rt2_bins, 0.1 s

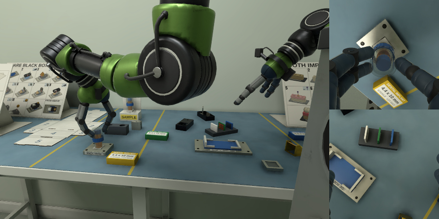R 405 5 164, 50 30 -81, 63 -77 10, 126, tips 0 -75 146, 12 74 147, -12 74 147. L 304 490 70, 0 0 -100, 70 -71 0, 26, tips 0 22 145, 12 -21 146, -12 -21 146. Camera -231 228 279, 96 10 -25, 10 -100 0

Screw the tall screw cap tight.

0 128 128 128 128 128 128 0 128 128 128 128 128 128 128 128 128 128 128 128 128 127 130 194 128 129 128 128 127 128 128 127 128
